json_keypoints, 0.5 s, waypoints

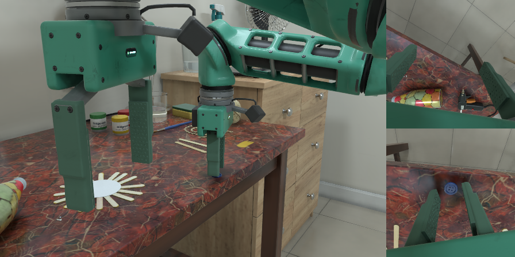R 397 -324 10, 0 0 -100, -5 100 0, 35. L 401 40 155, 0 0 -100, 0 100 0, 104. Camera 223 327 289, 31 -91 -27, -95 -32 -1
{"right": {"points": [397.5, -324.2, 129.9, 398.9, -351.7, 9.9, 396.1, -296.9, 9.9]}, "left": {"points": [401.1, 39.8, 274.5, 401.1, 101.8, 154.5, 401.0, -22.2, 154.5]}}

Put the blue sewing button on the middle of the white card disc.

{"right": {"points": [396.8, -324.7, 128.8, 397.3, -343.4, 8.8, 395.3, -305.6, 8.9]}, "left": {"points": [401.0, 39.8, 274.6, 401.1, 101.8, 154.6, 401.0, -22.2, 154.6]}}
